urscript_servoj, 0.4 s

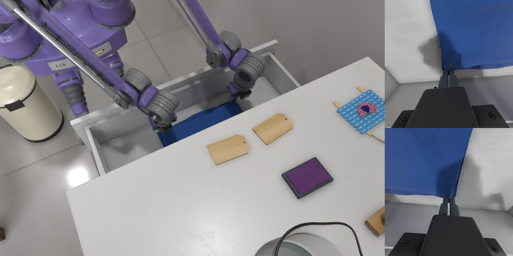R joints -32 52 128 4 96 33, 368 156 557, -31 0 -95, 0 -100 0, 4. L joints 27 47 133 -2 95 -26, 371 438 556, -29 0 -96, 0 -100 0, 3. Torso joints 155. Camera 908 40 1435, -48 20 -85, 44 90 -4
servoj([-0.5653, 0.9059, 2.2276, 0.0640, 1.6724, 0.5681]) # right
rq_move(241) # right
servoj([0.4641, 0.8189, 2.3194, -0.0422, 1.6532, -0.4616]) # left
rq_move(244) # left
set_torso([0.155])

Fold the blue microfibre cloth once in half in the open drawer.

servoj([-0.5700, 0.9400, 2.2701, 0.0663, 1.6839, 0.5744]) # right
rq_move(238) # right
servoj([0.4684, 0.8483, 2.3676, -0.0439, 1.6561, -0.4667]) # left
rq_move(255) # left
